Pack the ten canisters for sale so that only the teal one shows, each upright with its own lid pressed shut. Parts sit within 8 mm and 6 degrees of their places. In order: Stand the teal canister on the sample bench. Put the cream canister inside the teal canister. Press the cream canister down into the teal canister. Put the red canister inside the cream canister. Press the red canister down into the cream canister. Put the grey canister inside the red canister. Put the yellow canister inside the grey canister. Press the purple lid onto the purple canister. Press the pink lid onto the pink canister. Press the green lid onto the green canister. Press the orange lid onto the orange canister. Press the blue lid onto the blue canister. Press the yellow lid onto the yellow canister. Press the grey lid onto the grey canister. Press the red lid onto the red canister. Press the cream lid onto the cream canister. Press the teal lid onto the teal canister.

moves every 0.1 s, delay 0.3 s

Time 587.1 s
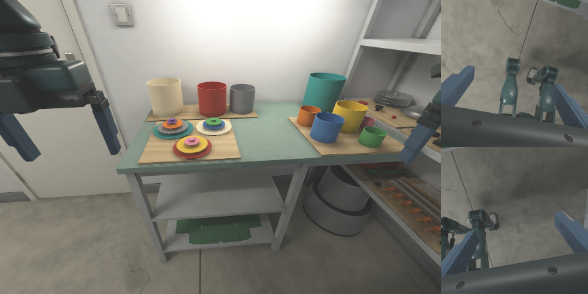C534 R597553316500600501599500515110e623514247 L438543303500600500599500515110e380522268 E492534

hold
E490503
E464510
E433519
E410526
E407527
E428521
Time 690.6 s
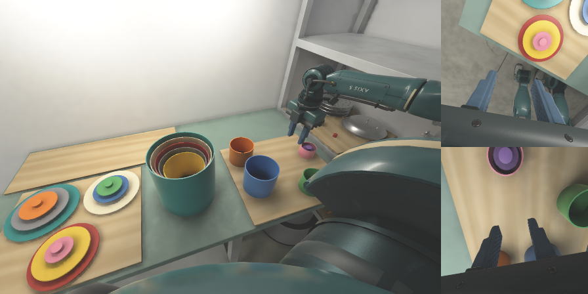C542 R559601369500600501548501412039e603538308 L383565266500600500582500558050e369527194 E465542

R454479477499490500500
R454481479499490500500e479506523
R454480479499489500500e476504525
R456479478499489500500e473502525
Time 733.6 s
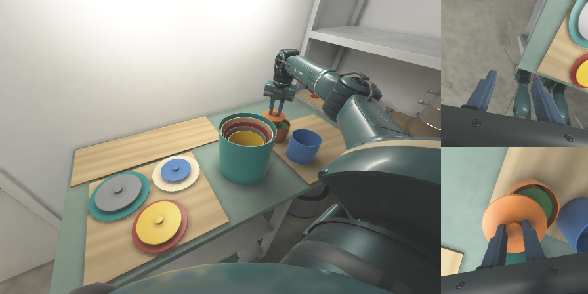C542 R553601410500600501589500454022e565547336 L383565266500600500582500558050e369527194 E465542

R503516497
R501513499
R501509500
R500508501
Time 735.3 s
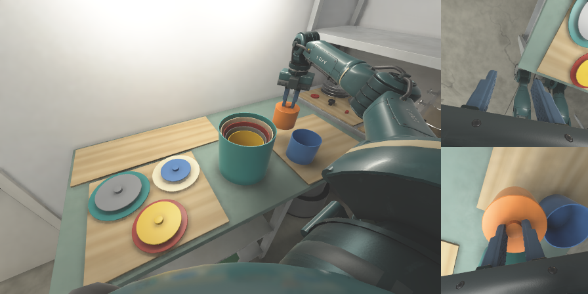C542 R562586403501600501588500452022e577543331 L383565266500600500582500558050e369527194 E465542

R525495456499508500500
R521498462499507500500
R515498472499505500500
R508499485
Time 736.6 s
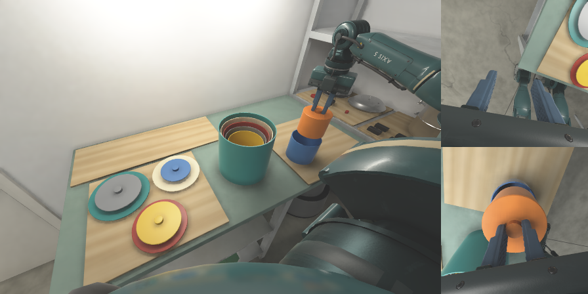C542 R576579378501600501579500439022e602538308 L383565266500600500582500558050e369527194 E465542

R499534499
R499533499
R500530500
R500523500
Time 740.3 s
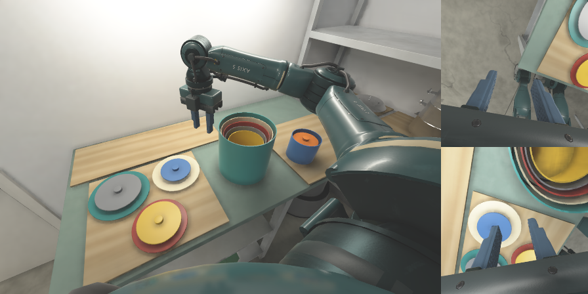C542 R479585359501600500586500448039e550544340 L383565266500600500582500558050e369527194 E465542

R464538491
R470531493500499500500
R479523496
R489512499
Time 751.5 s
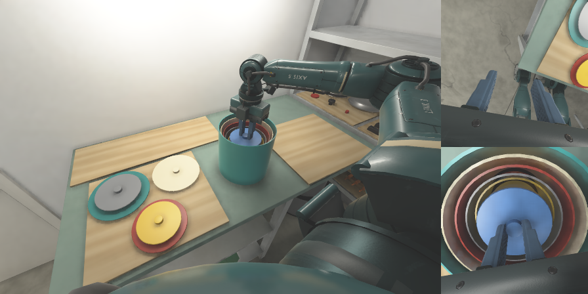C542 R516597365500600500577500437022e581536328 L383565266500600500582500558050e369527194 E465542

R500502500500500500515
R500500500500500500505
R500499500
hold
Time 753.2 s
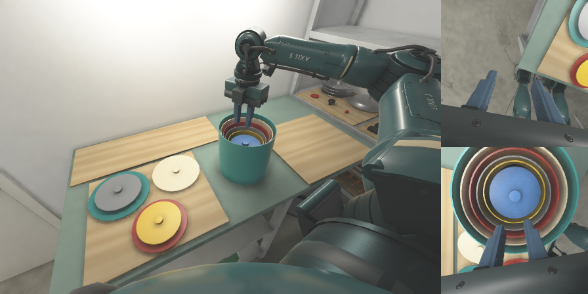C542 R510579359500600500582500442027e579532329 L383565266500600500582500558050e369527194 E465542

R458517464499487500500
R460522465500488500500
R463526465500488501500
R466529466500489501500e461506508
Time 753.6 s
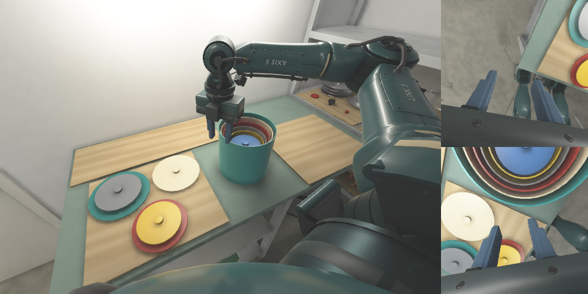C542 R492582342501600500591500459039e567529335 L383565266500600500582500558050e369527194 E465542

R467529468500489501500e460506506
R466529468500488500500
R464529468500488500500
R463529467500489500500
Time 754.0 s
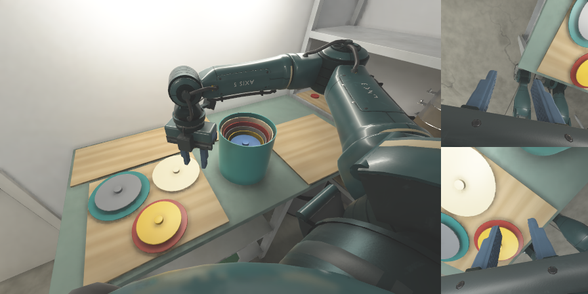C542 R476592328501600501597500476039e550531339 L383565266500600500582500558050e369527194 E465542

R464527467499489501500
R470522473500491501500
R478517482500493501500
R488510491
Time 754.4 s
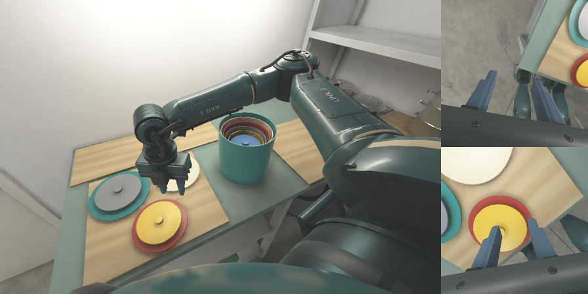C542 R461605314501600501600499493039e530536340 L383565266500600500582500558050e369527194 E465542

R496503497
R500500500500500500500
hold
R500502500
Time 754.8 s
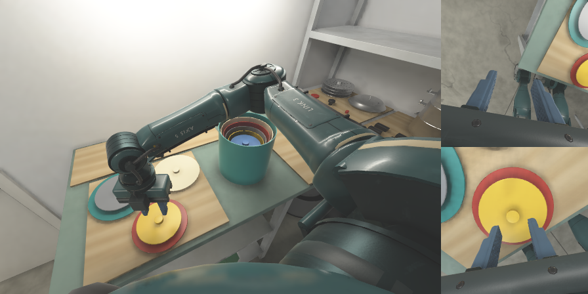C542 R452612305501600501600499503039e518541338 L383565266500600500582500558050e369527194 E465542

R500511500
R500521501
R500524502
R499521501
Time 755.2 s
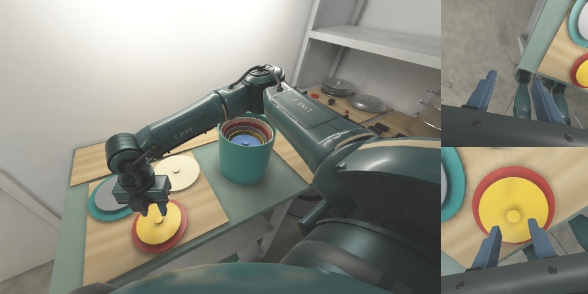C542 R452613305500600501600500503039e517541338 L383565266500600500582500558050e369527194 E465542

R499515500
R500509499
R500504500
hold
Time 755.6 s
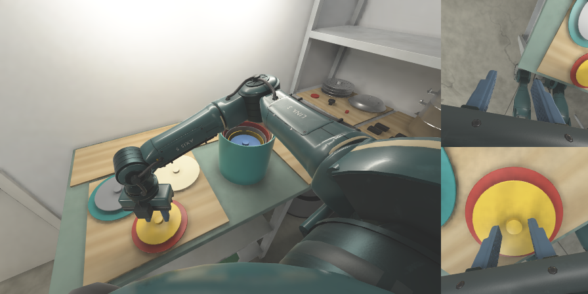C542 R451622306501600500600499503039e517546337 L383565266500600500582500558050e369527194 E465542

hold
R500500500500500500461
R500499500
R499499500
hold
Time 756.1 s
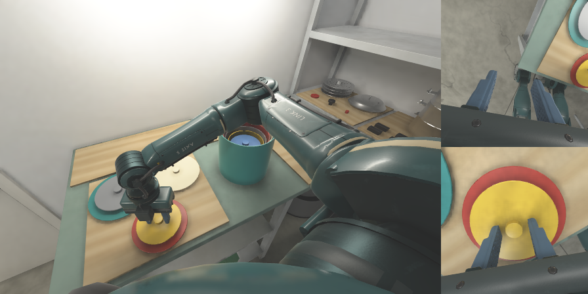C542 R451624305501600501600499503039e516547337 L383565266500600500582500558050e369527194 E465542

hold
hold
hold
hold
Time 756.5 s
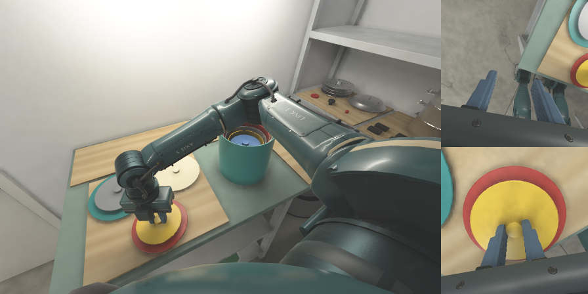C542 R451624305501600501600499503022e516547337 L383565266500600500582500558050e369527194 E465542

R503486502
R507473504500501500500e510482504
R515465510500507500500e521476507
R524464516500513500500
R530464520500516500500
R532464521500516499500
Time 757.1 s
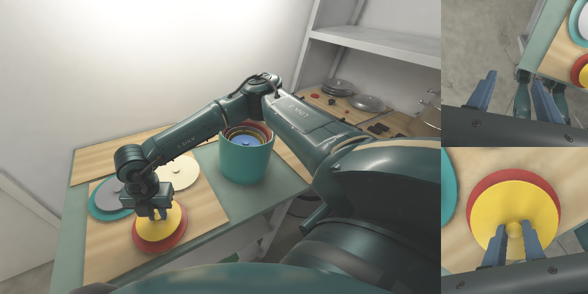C542 R452618306500600501600500503022e518544338 L383565266500600500582500558050e369527194 E465542

R533467522500516499500
R534467523500517500500
R534466523500517500500
R533465523500517499500
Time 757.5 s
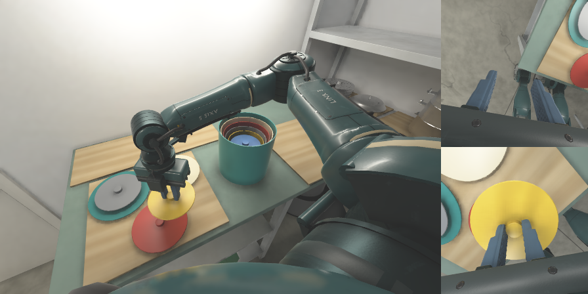C542 R464603314500600501598500482022e533535340 L383565266500600500582500558050e369527194 E465542

R533466523500517499500
R534468523500516499500
R535475524500516499500e536492488
R534482525500517500500
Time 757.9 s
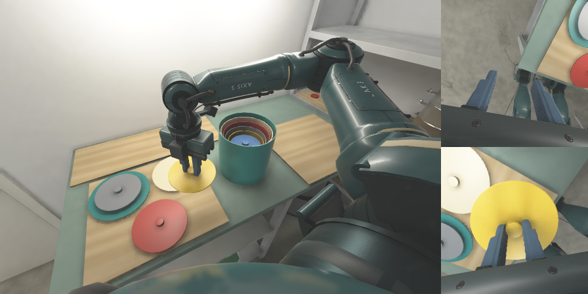C542 R478589324500600501591500458022e552530339 L383565266500600500582500558050e369527194 E465542

R535489525500518500500
R537494524500518500500
R539497523500518499500
R537499522500517499500
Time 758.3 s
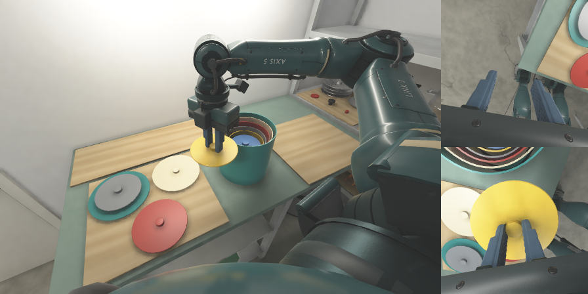C542 R492578334500600500578500437022e568527334 L383565266500600500582500558050e369527194 E465542

R531500519500515500500
R523501515500512500500
R512500508
R504500503500502499500
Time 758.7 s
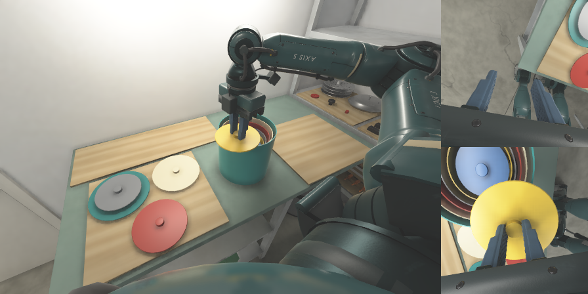C542 R508576344501600500559500419022e581531328 L383565266500600500582500558050e369527194 E465542

hold
hold
R501501514
R502502528
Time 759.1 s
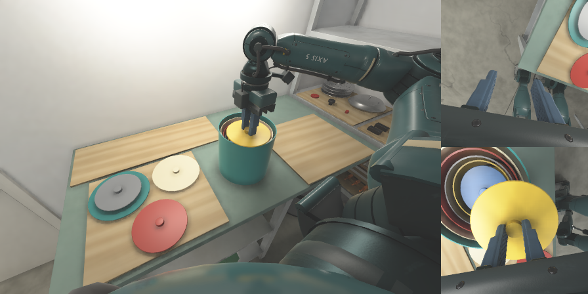C542 R514576348501600500550499413022e585532325 L383565266500600500582500558050e369527194 E465542

R503503536
R503505536
R503513527e494499504
R501523516e497500502
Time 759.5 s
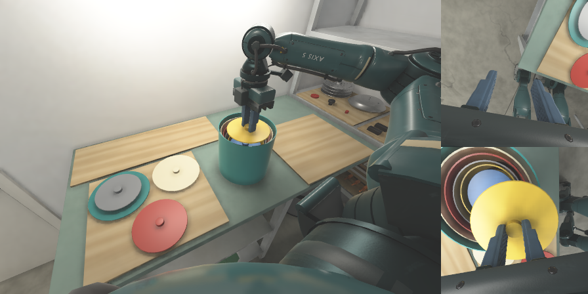C542 R515577354501600499550499413022e584532326 L383565266500600500582500558050e369527194 E465542

R501532507
R501536502
R502532499
R502523499
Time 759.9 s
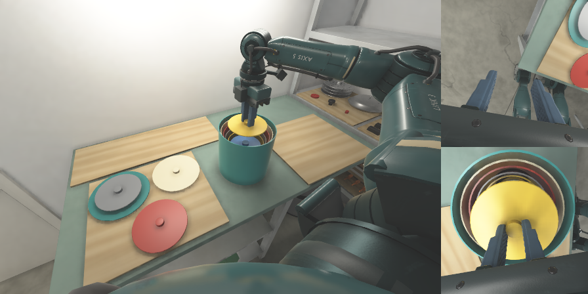C542 R516582365501600499550499413022e581532328 L383565266500600500582500558050e369527194 E465542

R501514500
R501509500
R501508500
R501509500
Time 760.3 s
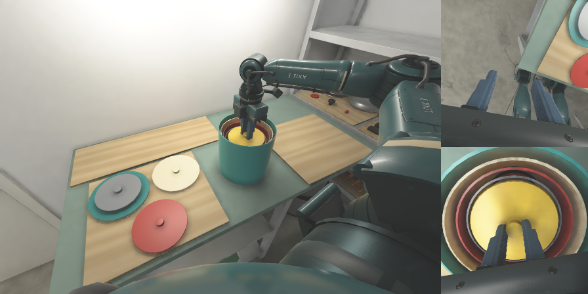C542 R517595365501600499550499413022e581536328 L383565266500600500582500558050e369527194 E465542

R501510499
R500511499
R500512499500500500500
hold
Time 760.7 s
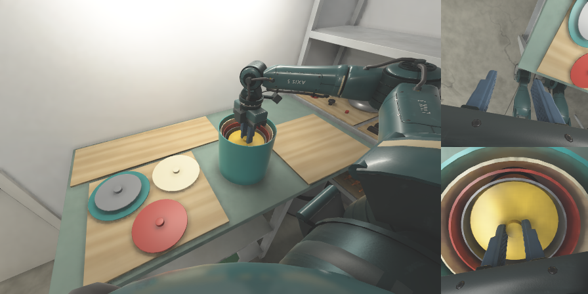C542 R517599366501600500550499413022e581537328 L383565266500600500582500558050e369527194 E465542

R501507500
R502503500
R501502500
R501502500
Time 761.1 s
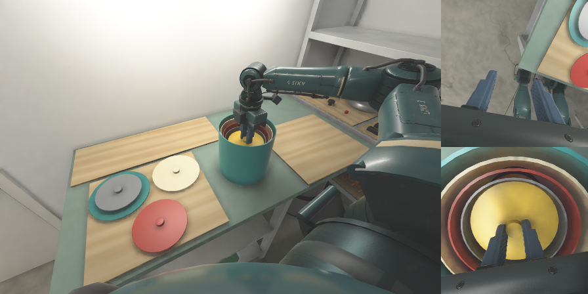C542 R517599366501600501550500413022e581537329 L383565266500600500582500558050e369527195 E465542

hold
hold
R500500500500500500500
hold
hold
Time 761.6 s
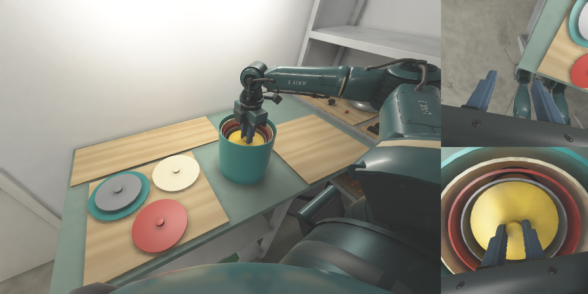C542 R517599365500600500550500413022e582537328 L383565266500600500582500558050e369527194 E465542

hold
R500500500500500500514
R500500500500500500505
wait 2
R500499500
R501488500
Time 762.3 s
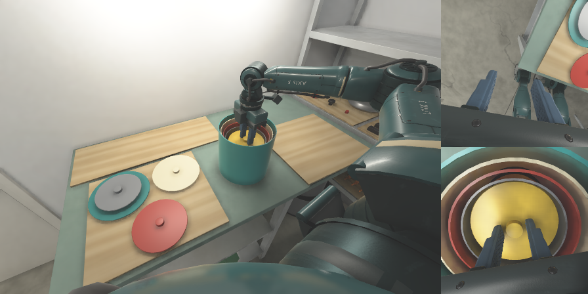C542 R517599365500600500550500413028e582537328 L383565266500600500582500558050e369527194 E465542

R503474501
R501463500
R498459498
R488466495500497500500
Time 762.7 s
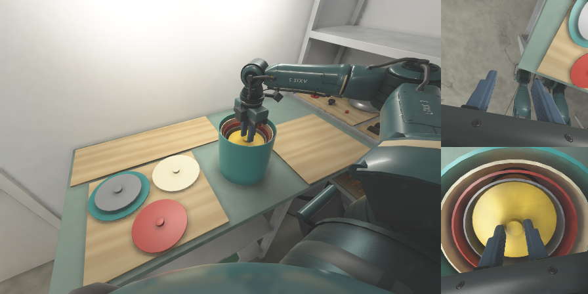C542 R517596366500600500550500413027e582536328 L383565266500600500582500558050e369527194 E465542

R478478493500494500500
R464491489500490499500
R452499485500487499512e466490517
R446502484499485500500
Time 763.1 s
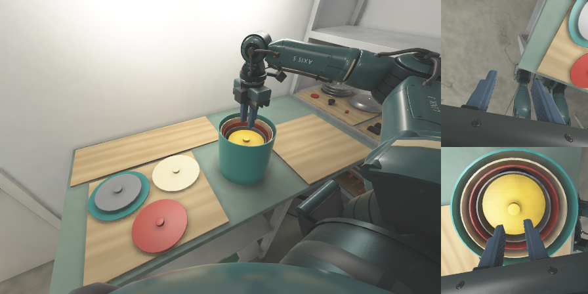C542 R514581364500600501552501415027e581533328 L383565266500600500582500558050e369527194 E465542

R447501485499485500500
R448505486500485500500
R449511486500486501500
R450516484500486501500
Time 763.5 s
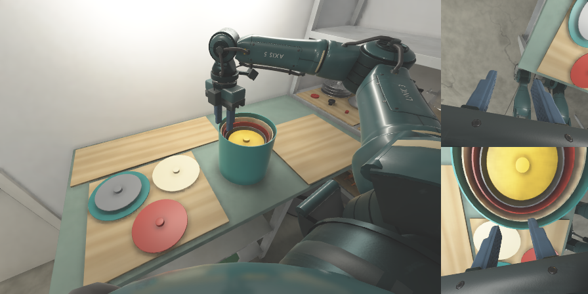C542 R495580358501600500567499426039e568530334 L383565266500600500582500558050e369527194 E465542

R452518482500486500500e457503506
R452520482500486500500e457502503
R453521484500486501500
R453521484500486501500
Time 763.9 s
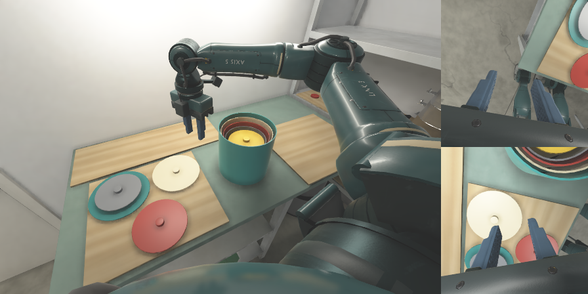C542 R473585351501600500581499442039e550530339 L383565266500600500582500558050e369527194 E465542

R452520484500487501500
R450519483500487500500
R450519482501486500500
R451520483501486501500
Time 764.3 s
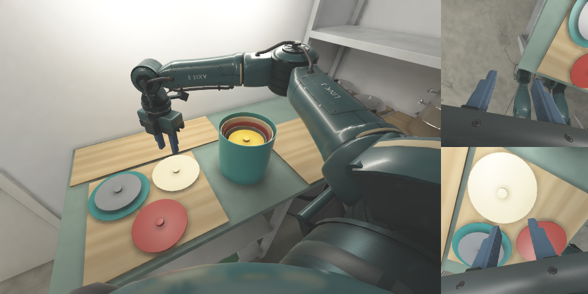C542 R453593344501600500591499460039e530532340 L383564266500600500582500558050e369527194 E465542

R451520485500486501500
R451520486500487501500
R452520484500487501500
R461517487501489500500
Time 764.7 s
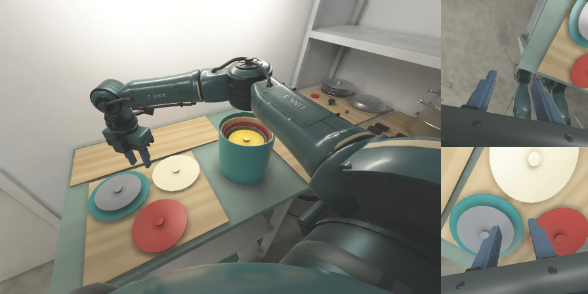C542 R432602337501600500598499479039e509537335 L383564266500600500582500558050e369527194 E465542

R471513492501491500500
R483508497
R494503500500498501500
hold
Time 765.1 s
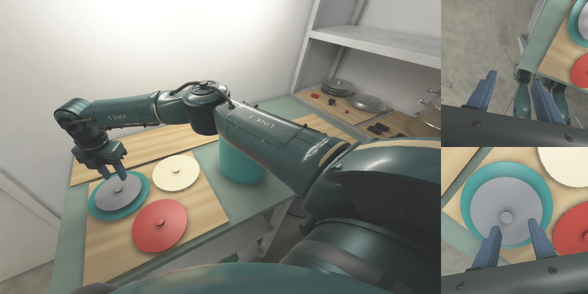C542 R414609331501600500600499496039e489544323 L383564266500600500582500558050e369527194 E465542

hold
R500511500
R500522501
R500527501
